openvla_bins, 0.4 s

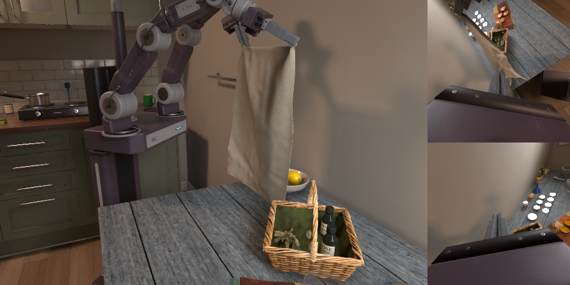R 224 -287 836, 81 56 -17, -41 35 -84, 3. L 119 -355 1100, 25 93 -27, -81 35 47, 2. Camera 1297, -1 -96 -27

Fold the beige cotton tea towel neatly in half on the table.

90 164 116 141 120 158 11 89 165 116 147 125 147 0
